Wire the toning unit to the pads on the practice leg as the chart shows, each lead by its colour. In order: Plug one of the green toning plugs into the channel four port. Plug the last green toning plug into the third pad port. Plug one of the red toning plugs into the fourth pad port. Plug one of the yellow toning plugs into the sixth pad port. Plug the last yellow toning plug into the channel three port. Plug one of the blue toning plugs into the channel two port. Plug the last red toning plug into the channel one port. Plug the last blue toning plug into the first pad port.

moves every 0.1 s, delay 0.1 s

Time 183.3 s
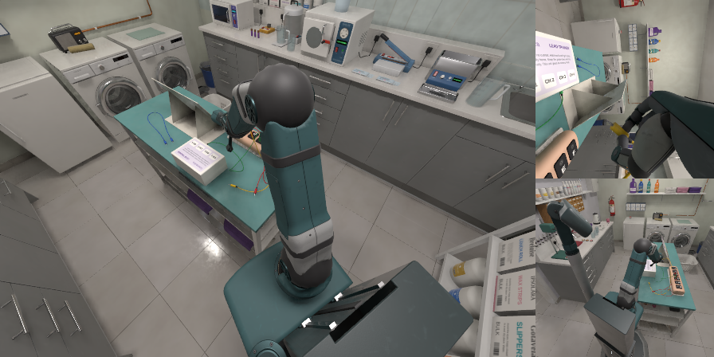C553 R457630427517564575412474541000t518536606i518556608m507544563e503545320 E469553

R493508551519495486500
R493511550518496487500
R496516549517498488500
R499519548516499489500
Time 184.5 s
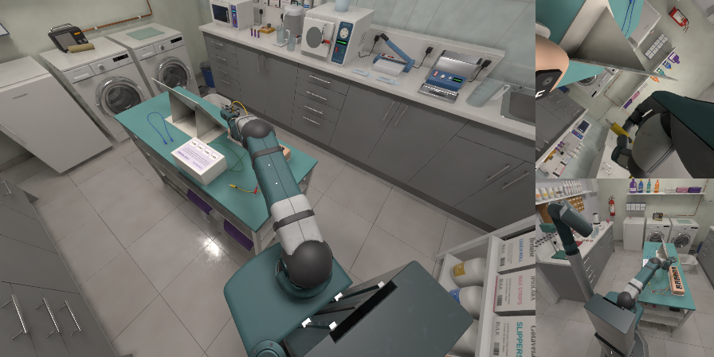C553 R456653482529502596404495529000t518536606i519556608m507544563e494599356 E469553

R499514500
hold
hold
hold
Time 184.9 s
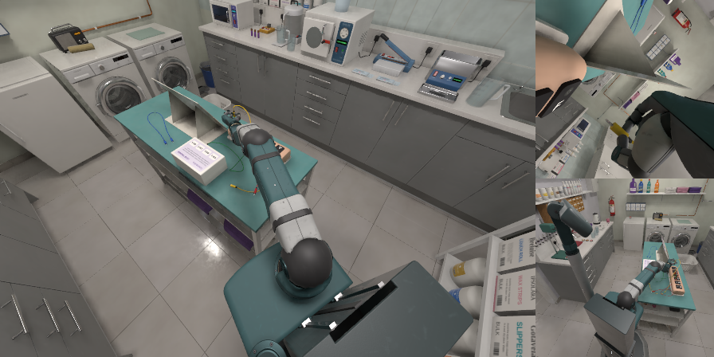C553 R456658482529501596404496529000t518536606i519556608m507544563e493603357 E469553

R500501500
hold
R500505500
R500513499500500499500
R501521498t500506498
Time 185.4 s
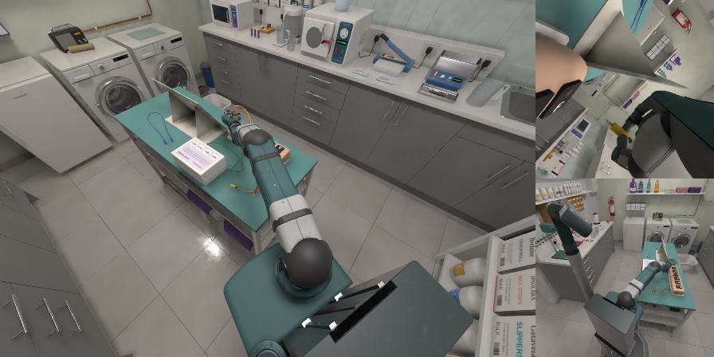C553 R456660482529501596404496529000t518536606i519556608m507544563e493605357 E469553

R501524499501500498500
R502524499
R501519500500500498500
R501512499
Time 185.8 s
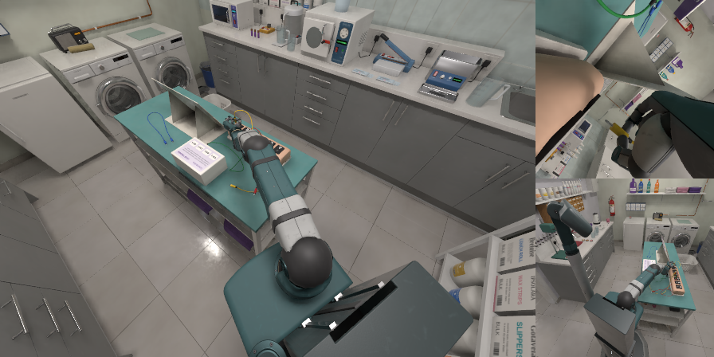C553 R456669482529500596404498529000t517536606i519556608m507544563e493612358 E469553

R500506499
hold
hold
hold
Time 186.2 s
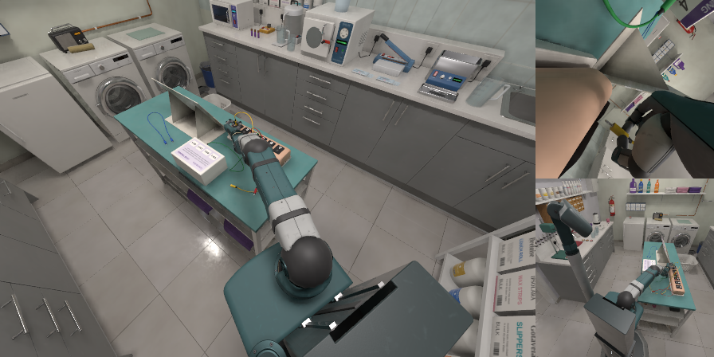C553 R456672482529500596404499529000t517536606i519556608m507544563e493613358 E469553

R500502500500500501500
R500505501501500502500
R500506501501500502500
R500504501500500502500
R500502500
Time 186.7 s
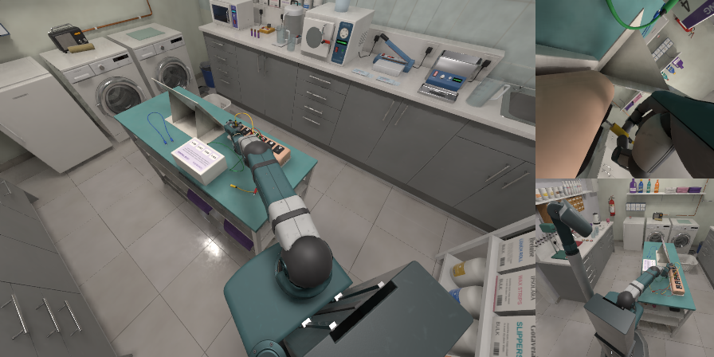C553 R456673482529500596404496529000t517536606i519556608m507544563e493616358 E469553

R500503500
R499503500
R499503500
hold
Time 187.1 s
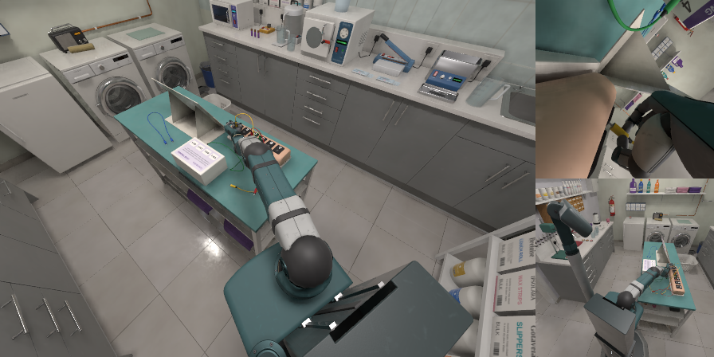C553 R456675482529500596404496529000t517536606i518556608m507544563e493617358 E469553

hold
hold
R500501500499500501500t501510495i502489493
R501502500496500501500t502512494i503488492
R501503500495500501500i503487492m500501500
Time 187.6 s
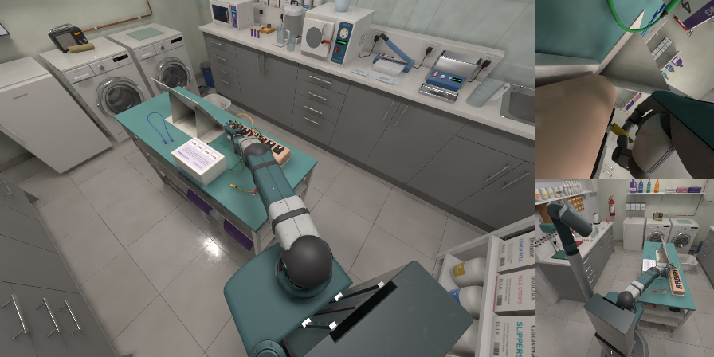C553 R456675482529503596404496529000t517536606i519556608m507544563e493617358 E469553

R501503500t502512494
R500504500
R500505500
R500505500
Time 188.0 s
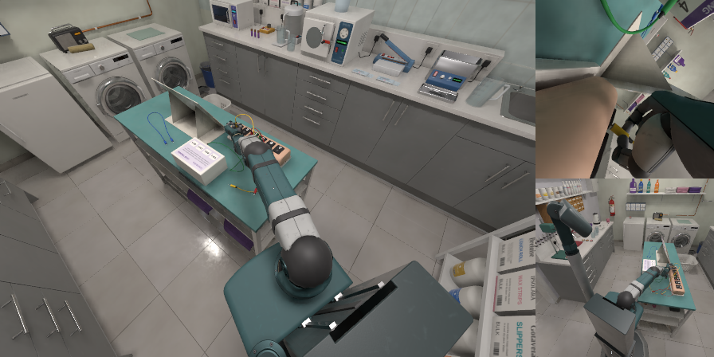C553 R456676482529505596404496529000t517536606i519556608m507545563e493617358 E469553

R500506500
R500507500
R500507500
R500507500
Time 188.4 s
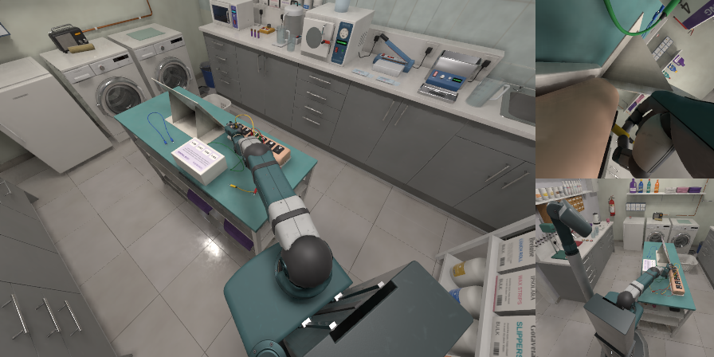C553 R456677482529505596404495529000t516536606i519556608m507545563e493618358 E469553

hold
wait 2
Rt503513493i503486491
R500507499
R500508499
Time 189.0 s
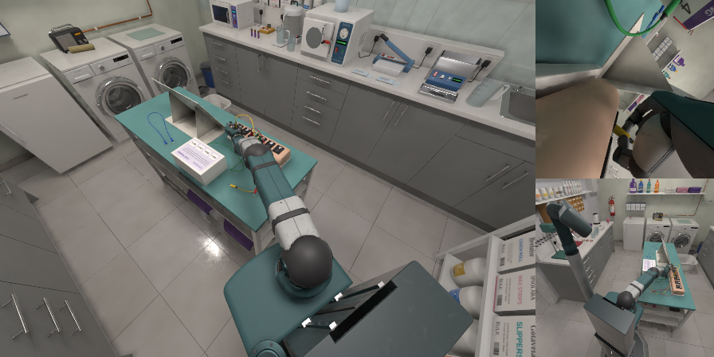C553 R456677482529505596404495529000t516536606i519556608m507545563e493618358 E469553

R501509499
R501508500
R501506500
hold
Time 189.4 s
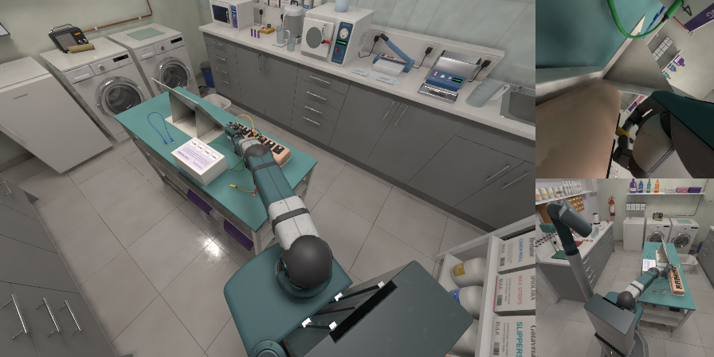C553 R456678482529505596404495529000t516536606i519556608m507545563e493619358 E469553

hold
R501504500t502507497i501492496
R501503499t500499500i500499500
Rt500498500i500502500
R501503500500500500500t500496500i500504499
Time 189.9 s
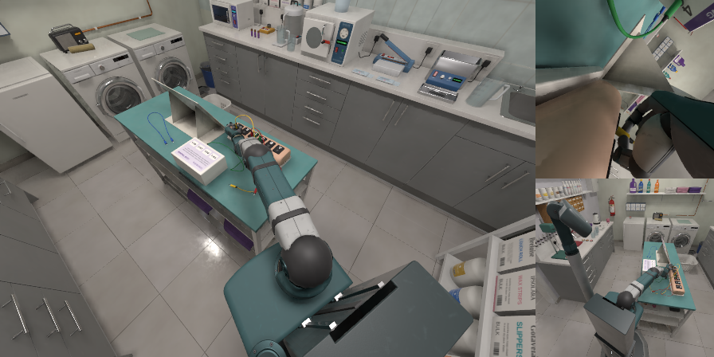C553 R456678482529506596404496529001t516535606i518558609m507545563e493618358 E469553

Rt500493500i499507499m500499503
Rt501495501i499507499m500498506
Rm500498507
Ri500501500m500500506
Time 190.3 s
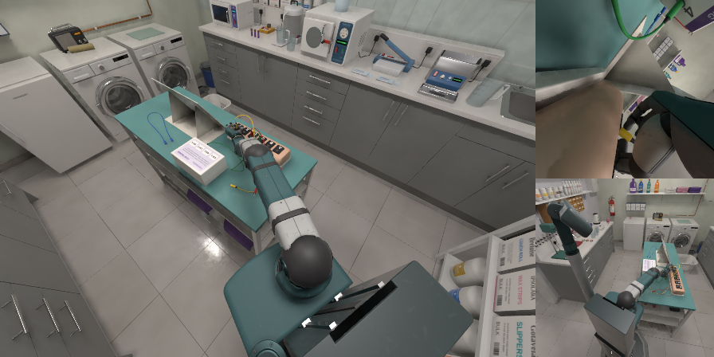C553 R456679482529506596404496529010t517530606i518565607m507544568e493619358 E469553

Rm500500505
hold
R498496492t501498499i500501500
R494489478499498501500
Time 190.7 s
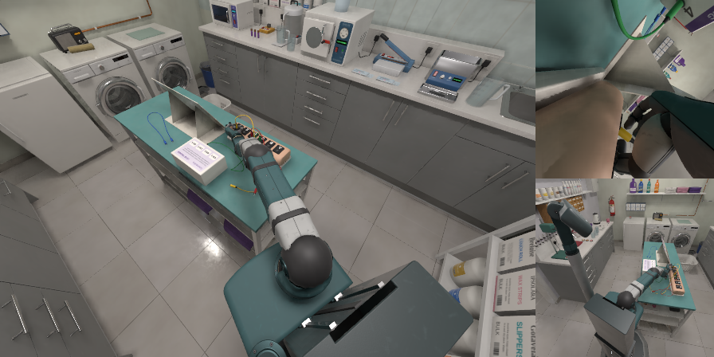C553 R456679482529506596404496529010t517529607i518565608m507543573e493617358 E469553

R489477465497497502500t500499500
R486465457493496503500
R487459454488497506500
R492459452481499511500
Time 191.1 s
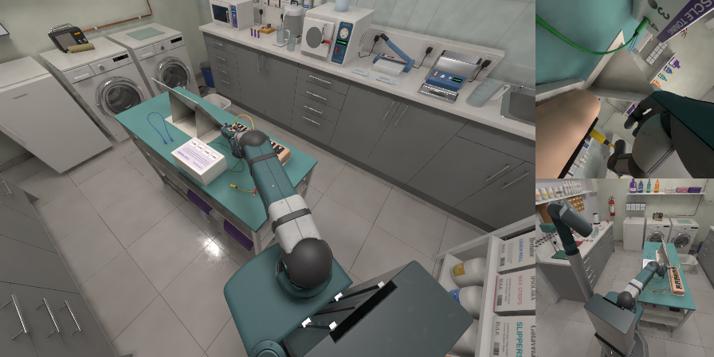C553 R451669467524513596403494525012t517528606i518566608m507543574e490591353 E469553

R498460451473502516500
R503459451467505520500
R505458450465509521500m500500501
R505458449464512520500
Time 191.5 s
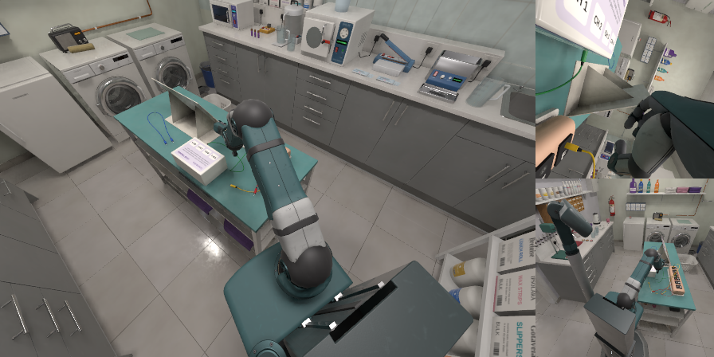C553 R450654446520552583407482533012t517528606i518566608m507543574e495562337 E469553

R504459449463515519500
R504461449464518518500
R505466453465521517500
R506474459467524516500
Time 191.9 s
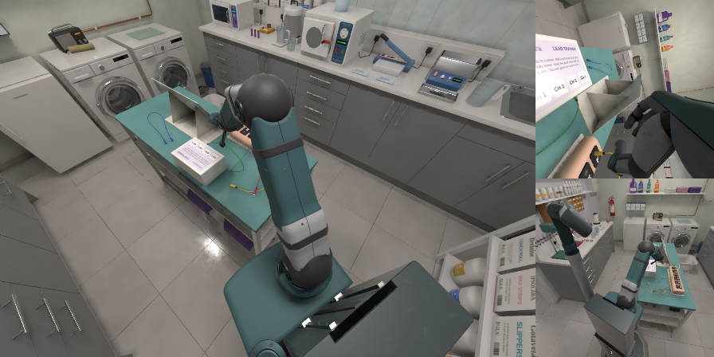C553 R452638422513591538426483565012t517528606i518566608m507543575e502545320 E469553

R508484467469527515500
R512494475472530514500
R515499480474532514500
R517502482476534513500
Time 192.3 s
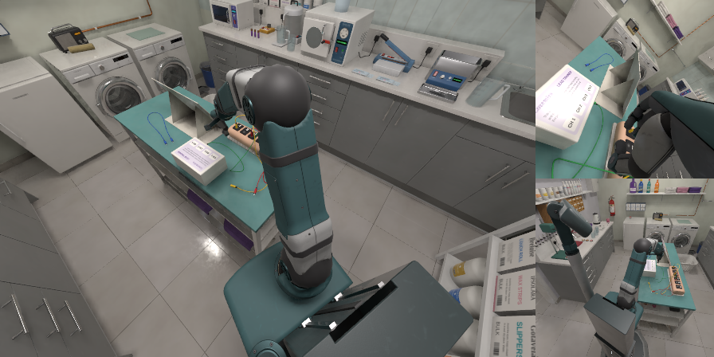C553 R455634410501600501455499589012t517528606i518566608m507543575e505541314 E469553

R517503481477534511500
R516504480478535509500
R517505480479536508500
R518505479480536506500
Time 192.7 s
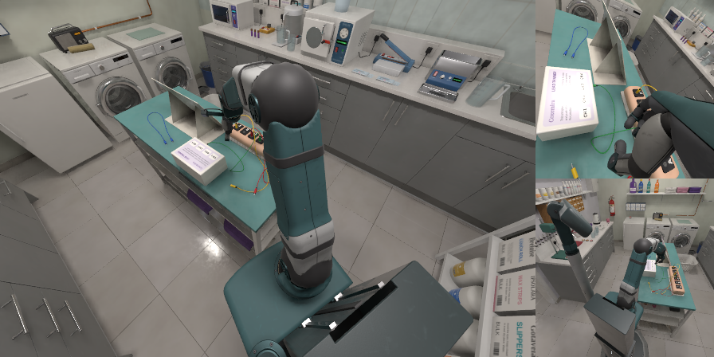C553 R461636400479594475500526597012t517528606i518566608m507543575e507540313 E469553

R518505479481537505500
R517504478481538503500
R516503478482538501500
R516503476483538500500
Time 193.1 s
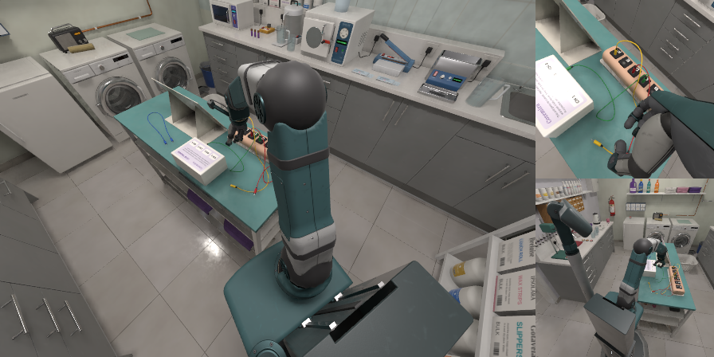C553 R467637391457584468545551573012t517528606i518566608m507543575e509539311 E469553

R515503476484537498500
R513502478485534496500
R511502482487529495500
R508502485491523496500
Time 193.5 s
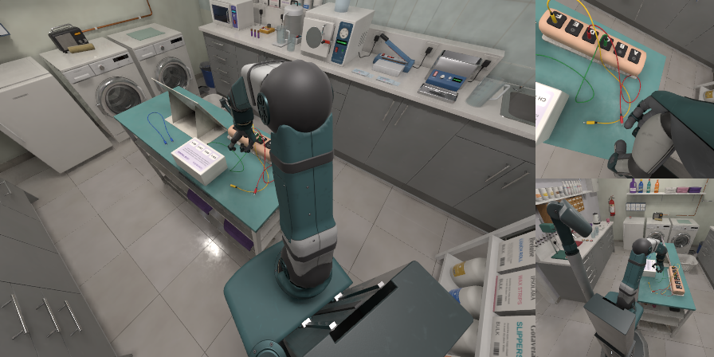C553 R472638382445580476574560530012t517528606i518566608m507543575e510538309 E469553

R505501490494515497500
R502500495497507498500
hold
hold
